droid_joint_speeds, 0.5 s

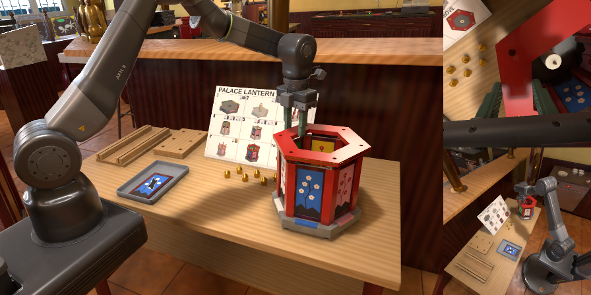R joints 26 51 60 0 68 -4, 590 -336 245, 0 0 -100, -39 -92 0, 43. Torso joints 540. Base. Camera -222 -630 610, 74 51 -44, 54 -84 -7

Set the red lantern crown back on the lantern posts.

[0.00, 0.03, 0.02, 0.00, -0.05, 0.00, 0.70, 0.000, 0.000, 0.000, 0.000]
